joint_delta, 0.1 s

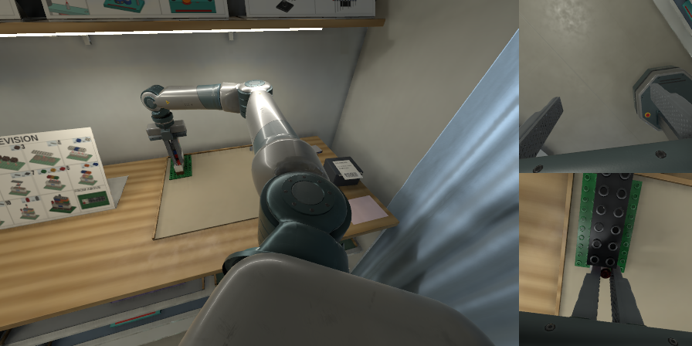R joints 92 68 -95 81 -89 87 -112, 599 -582 89, 0 0 -100, -83 -56 0, 14. L joints 142 63 -111 91 114 -116 29, 495 489 425, 0 0 -100, 0 -100 0, 128. Torso joints 625. Base. Head -72 41. Camera 80 -81 578, 22 -72 -66, -95 -30 0

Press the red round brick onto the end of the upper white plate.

R494501499499499494498486 L500499500500500500500500 B500500500
